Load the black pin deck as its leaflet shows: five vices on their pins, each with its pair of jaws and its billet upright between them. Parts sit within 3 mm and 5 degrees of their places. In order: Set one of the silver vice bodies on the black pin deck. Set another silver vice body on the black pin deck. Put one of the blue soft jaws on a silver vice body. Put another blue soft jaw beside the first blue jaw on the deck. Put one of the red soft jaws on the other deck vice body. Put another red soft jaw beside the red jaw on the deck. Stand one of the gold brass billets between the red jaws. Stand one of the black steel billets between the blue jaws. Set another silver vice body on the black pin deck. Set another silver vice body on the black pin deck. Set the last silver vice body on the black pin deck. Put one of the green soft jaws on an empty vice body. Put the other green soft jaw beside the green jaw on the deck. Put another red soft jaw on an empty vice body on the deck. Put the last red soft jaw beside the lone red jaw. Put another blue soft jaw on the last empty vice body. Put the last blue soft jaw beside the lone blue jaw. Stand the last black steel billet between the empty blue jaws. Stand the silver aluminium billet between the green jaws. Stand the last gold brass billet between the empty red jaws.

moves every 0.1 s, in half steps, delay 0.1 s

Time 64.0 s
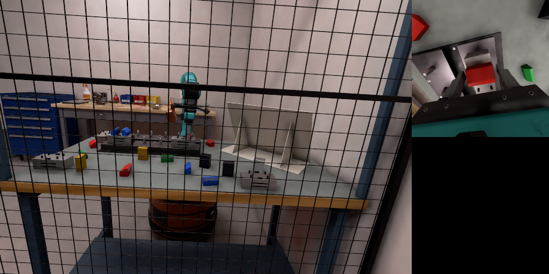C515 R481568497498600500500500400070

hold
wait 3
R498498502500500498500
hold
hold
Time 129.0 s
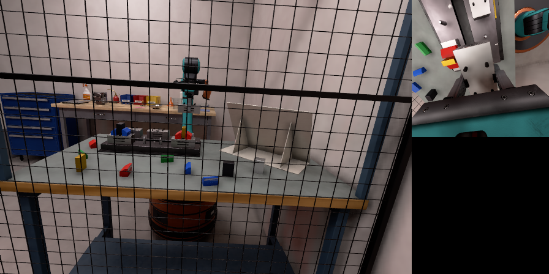C515 R477542527500600500502500600056

R482606534500498500500
R490598518
R496582510
R498556506
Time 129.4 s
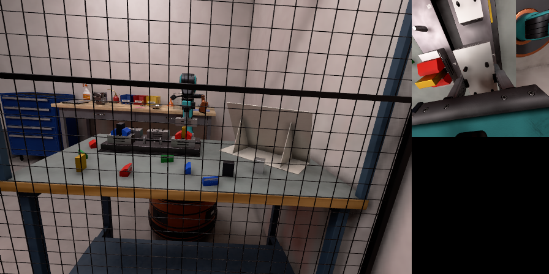C515 R475559531500600500501500600056

R500534504
R500514504
hold
hold
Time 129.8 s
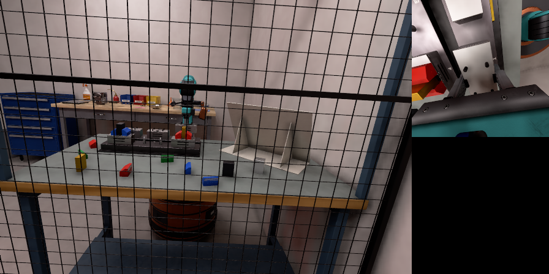C515 R475566532500600500501500600056

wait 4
R498496504
R498500504500498500500
R498510504
R500518504
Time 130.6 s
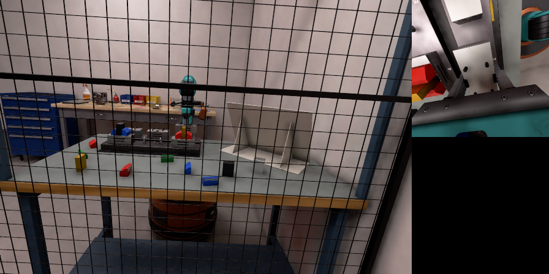C515 R475567532500600500501500600056

R500526504
R500528502
R500528502
R498528502
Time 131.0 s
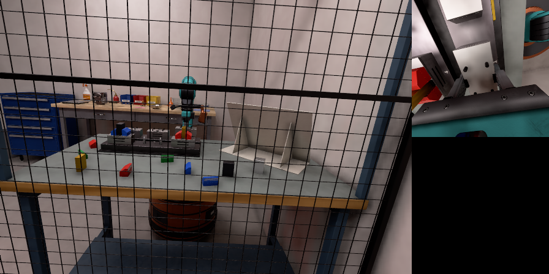C515 R475573532500600500500500600056

R498520502
R500512502
R500504502
hold
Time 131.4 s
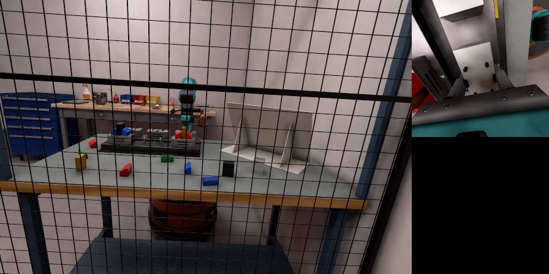C515 R475577532500600500500500600056

hold
R500494502
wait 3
R500498502500500500514
hold
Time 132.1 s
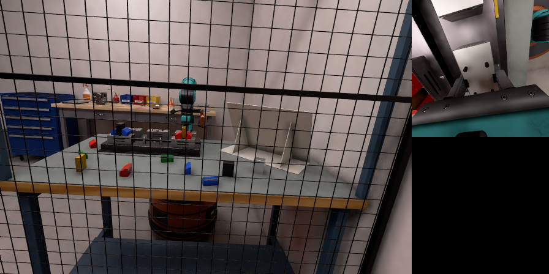C515 R475578532500600500500500600060

hold
hold
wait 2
R498488502
R498470502
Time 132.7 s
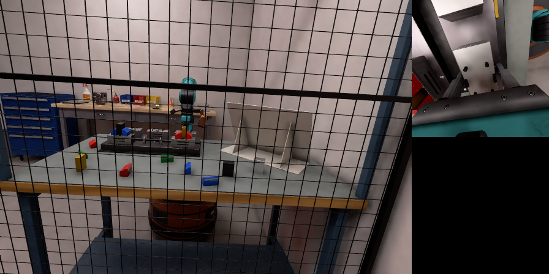C515 R475578532500600500500500600070

R498440502500504498500
R498414498500508498500
R496396482500520500500
R493392460500532502500
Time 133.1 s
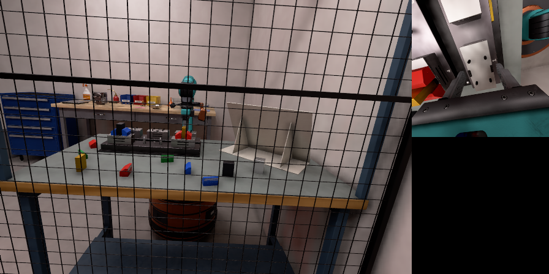C515 R474566532501600500503500600070

R487406431500544500500
R482426407500550500503
R478454388500554500500
R475474378501558502500
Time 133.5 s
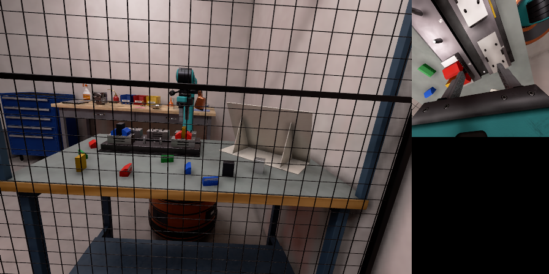C515 R472550518501600500530500595073

R473488374501560502500
R473496373500562500500
R474504376498562501500
R475510376498560501500
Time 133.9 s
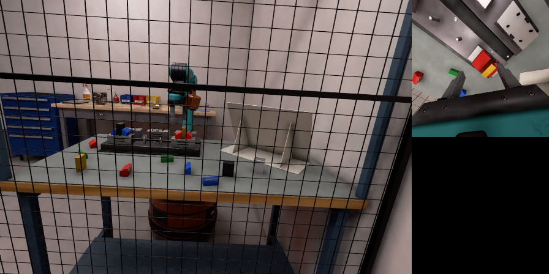C515 R467548492500600501568499573073

R476518379499558501500
R477530379499556501500
R480550390499552502500
R483568405499546502500
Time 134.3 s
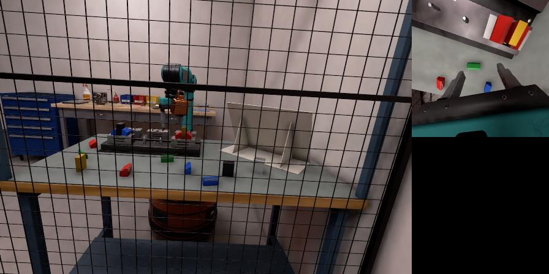C515 R463552472500600501588500548073

R489578436497538501500
R495576465498528499500
R499560489498516499500
R501540498
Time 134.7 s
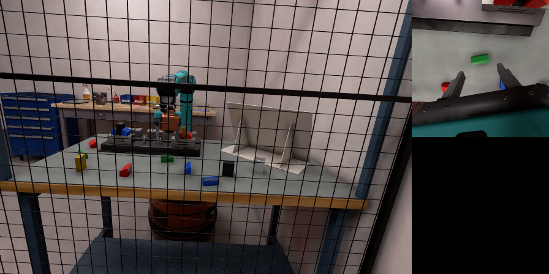C515 R461567461500600501597500526073

R500520500
R499506502
hold
hold
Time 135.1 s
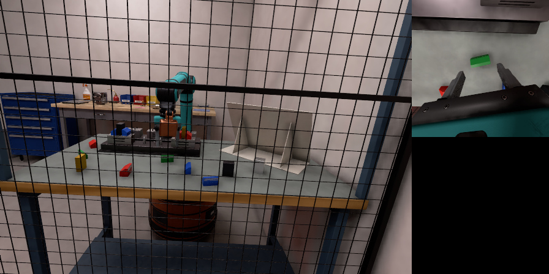C515 R461570460500600500597500525073

hold
R501510502
R501524502
R499546504
R499560504
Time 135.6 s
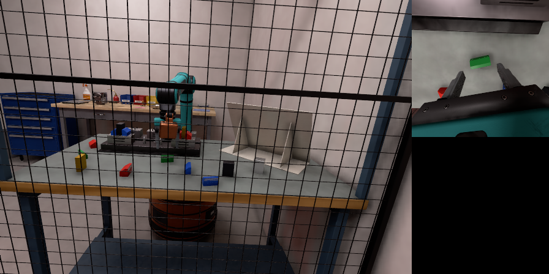C515 R461573460500600500597500525073

R499566504
R501558504
R501542504
R501524502
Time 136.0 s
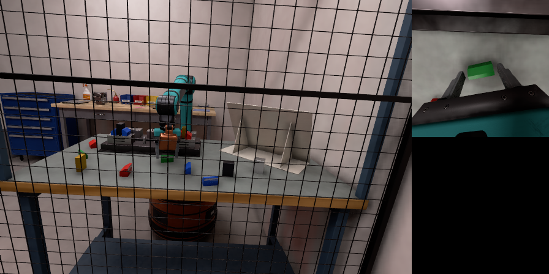C515 R461585461500600500597500525073

R501510502
hold
hold
R502498501500500500460
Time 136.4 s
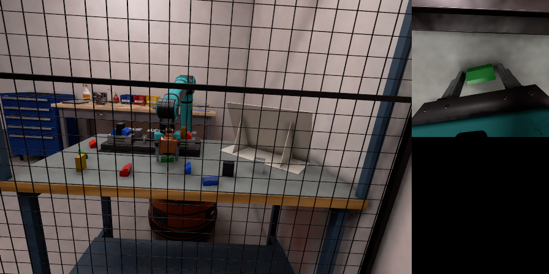C515 R461587461500600500597500525073

R502498501500500500460
R501498502500500500460
R499496502500500500490
R499496502500500500490
R499496502500500500490
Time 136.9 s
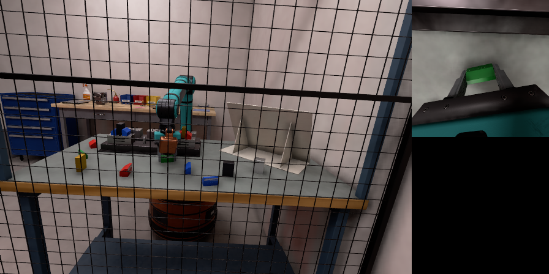C515 R461587461500600500597500525056

hold
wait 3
R502486501
R499470502499498502500
R491442512499492502500
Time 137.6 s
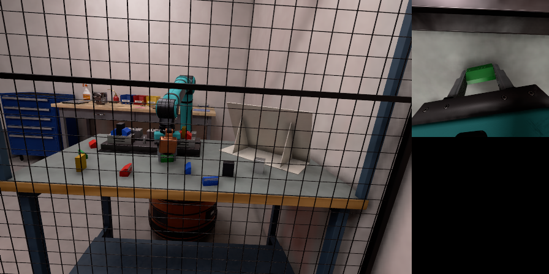C515 R461587461500600500597500525056

R477422525500484500500
R458414544500476500500
R441418561500468500500
R427430576500464500500
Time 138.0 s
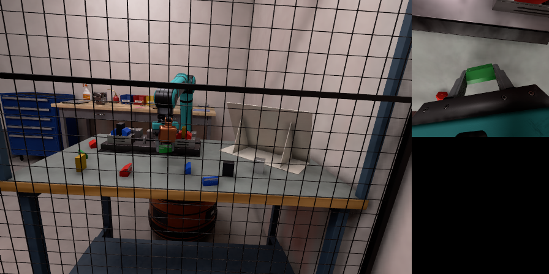C515 R456573466500600500593500536056

R419440581500462500500
R417452584500460500500
R417458583502458501500
R414462584502456501500
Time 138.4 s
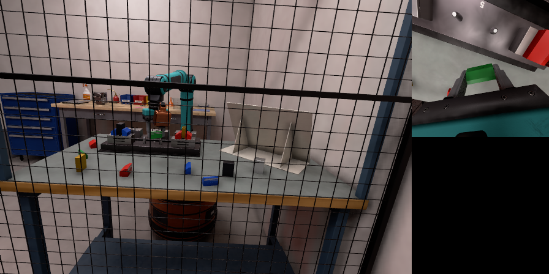C515 R443563478500600499583500556056

R415464583502456501500
R416466583501456501500
R417468582501458501500
R418468583501458502500
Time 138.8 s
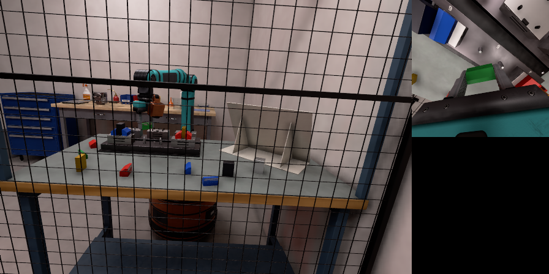C515 R427557494501600500564500577056

R419468586501456502500
R417468587499456503500
R413470588501458502500
R410478589501460502500
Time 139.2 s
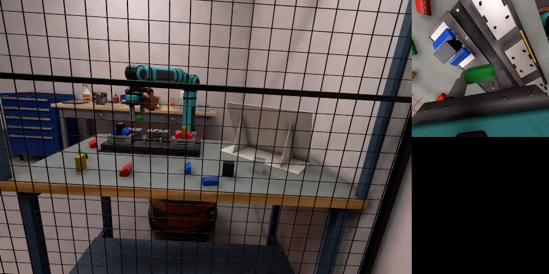C515 R412551509500600499540500592056

R409488590501460502500
R414512585501464502500
R422536576502468502500
R443558553502474502500
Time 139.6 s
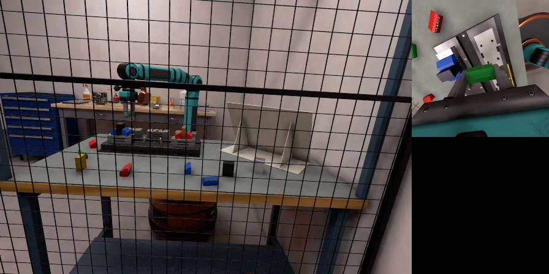C515 R395549525500600499516501599056

R465568532502478502500
R487558515
R496540506
R502518504
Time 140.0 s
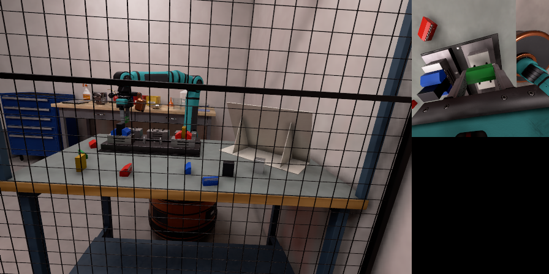C515 R387561532500600500501500600056

hold
hold
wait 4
R502500500500500498500
R502504500
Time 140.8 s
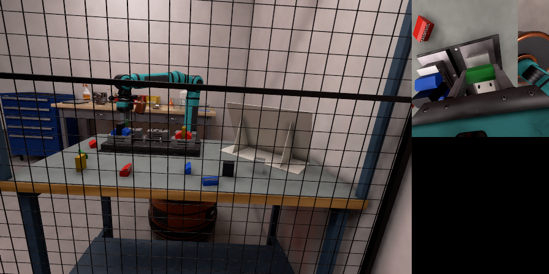C515 R387563532500600500501500600056

R502510500
R504514502
R502514502
R502512502
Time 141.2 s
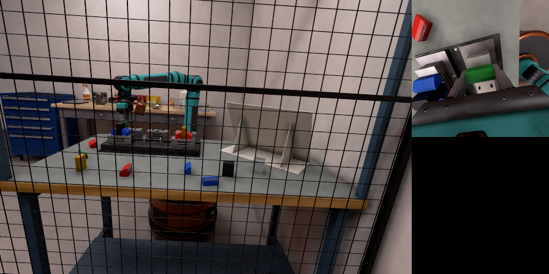C515 R387565532501600500501500600056

R498508502
R498506502
R498502502
hold
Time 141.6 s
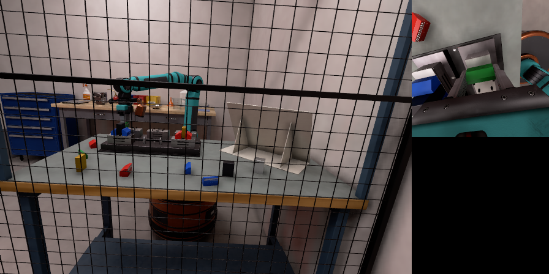C515 R387568532501600500501500600056

hold
R500498502500500500514
hold
hold
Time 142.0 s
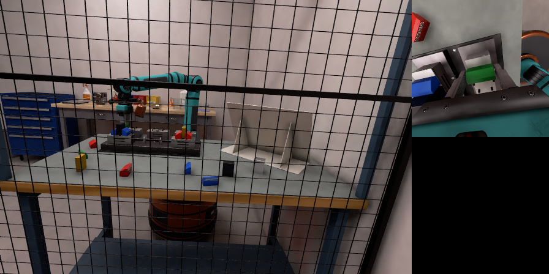C515 R387568532501600500501500600070

hold
R502498502
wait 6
R502486504
R502470502
R502444496500512500500
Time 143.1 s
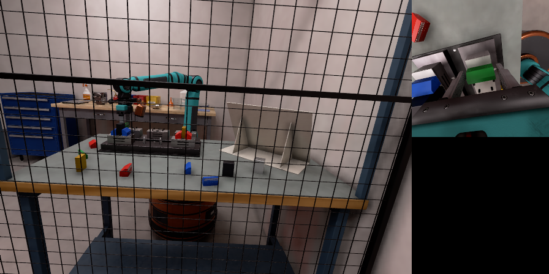C515 R387567532501600500501500600070

R498424484500526500500
R489418458500546500500
R481428431500562502503
R474448409500576500500
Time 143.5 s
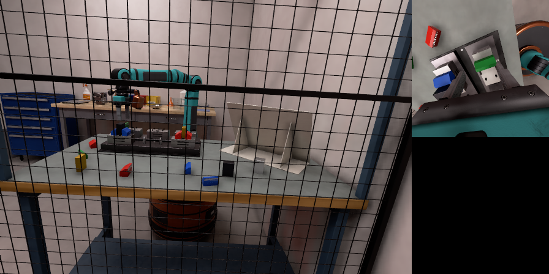C515 R386554527501600500521500598072

R474466401500580500500
R473482401498582501500
R475490404498580501500
R476494405498580501500
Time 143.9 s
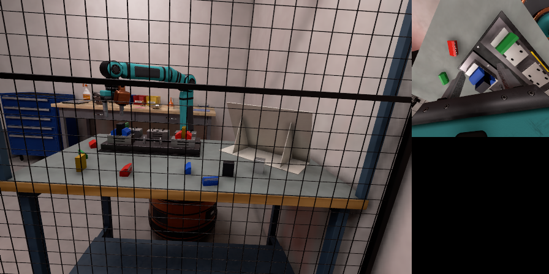C515 R381548509501600500566500575073

R475498409499580501500
R476502410499582502500
R475504411499582502500
R476506412500580500500
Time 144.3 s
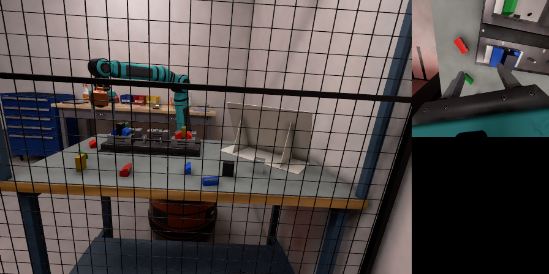C515 R376548491500600500595500532073

R476510411500580500500
R478518410500580500500
R477528410498580502500
R477548414498578502500
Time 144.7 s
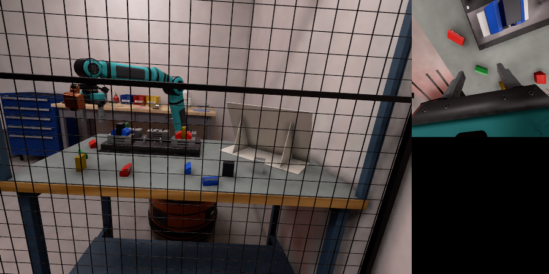C515 R372551474500600501598500481073

R480566423498574501500
R485574446500562500500
R491572471500546500500
R498554489498526501500
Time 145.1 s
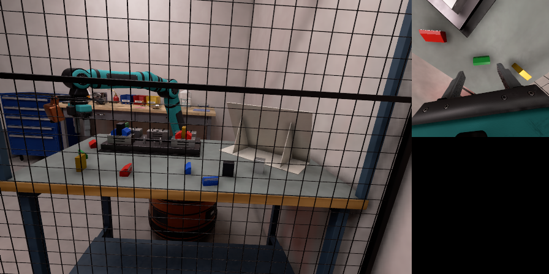C515 R368564461500600501580500440073

R502534499498512501500
R501516502
hold
hold
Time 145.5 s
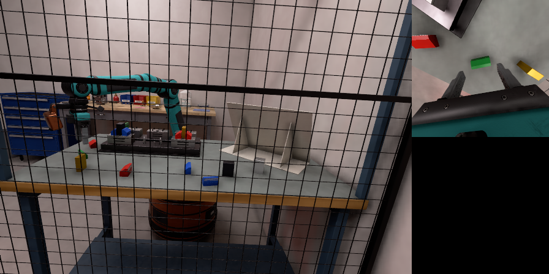C515 R367570460500600500575500433073

hold
R501508502
R500522500
R500544500500502500500
R500560500500504500500
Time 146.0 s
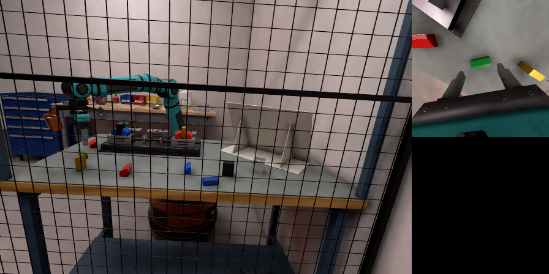C515 R367572460500600500575500434073

R500564500
R501556501
R501538501
R501524501
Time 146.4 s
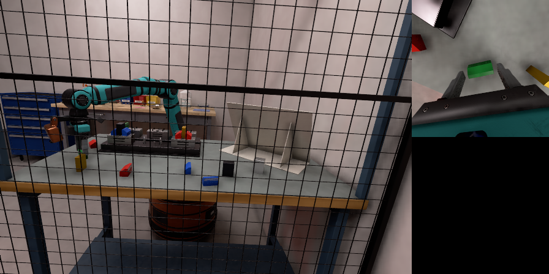C515 R367584459500600501574500432073

hold
hold
hold
R501498504500500500460
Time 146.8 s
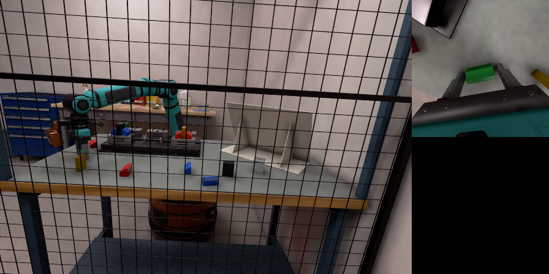C515 R367587459500600500574500432073

R503498503500500500460
R501498501500500500460
R501496501500500500490
R501496501500500500490
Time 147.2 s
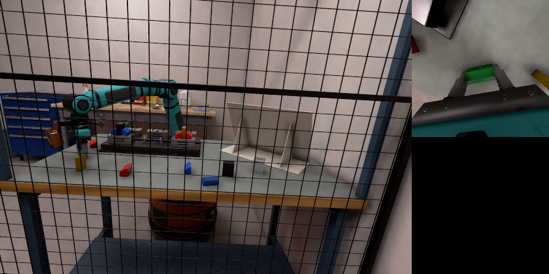C515 R367587459500600500574500432056

R500496503500500500490
hold
hold
R503496503
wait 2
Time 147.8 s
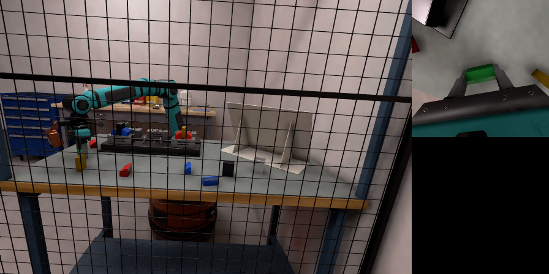C515 R367587459500600501574500432056

R501496501
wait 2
R501484501
R503468503499502501500
R503438506499506501500
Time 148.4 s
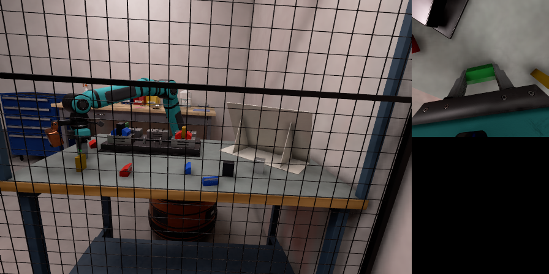C515 R367585459500600500573500432056

R505410512500512500500
R509388519500518500500
R517382531500522500500
R525386549500524500500
